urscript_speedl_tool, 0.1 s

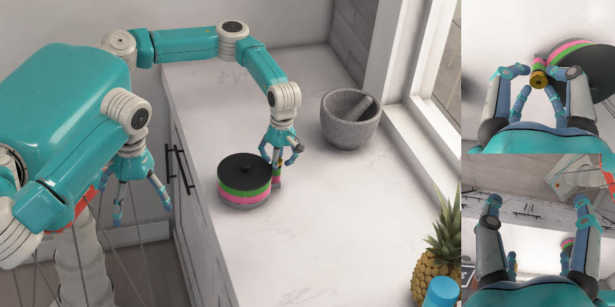R -171 923 928, 0 100 0, 35 0 94, 126, tips 0 -73 123, 72 0 123, 0 72 123, -72 0 123. L 154 1182 1337, 0 100 0, -26 0 -96, 38, tips 0 26 123, 25 0 123, 0 -25 123, -25 0 123. Base. Camera 1284, 1 66 75, 100 -2 0

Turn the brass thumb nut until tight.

speedl(in_tool([0.000, 0.000, 0.000, 0.00, 0.00, 0.00]), a=5) # right
rq_move(0) # right
set_thumb([0.000, 0.000, 0.000]) # right
set_index([0.000, 0.000, 0.000]) # right
set_middle([0.000, 0.000, 0.000]) # right
set_ring([0.000, 0.000, 0.000]) # right
speedl(in_tool([0.001, 0.006, -0.002, -0.01, 0.00, -2.30]), a=5) # left
rq_move(178) # left
set_thumb([0.000, 0.000, 0.000]) # left
set_index([0.000, 0.000, 0.000]) # left
set_middle([0.000, 0.000, 0.000]) # left
set_ring([0.000, 0.000, 0.000]) # left
set_base([0.000, 0.000, 0.00])
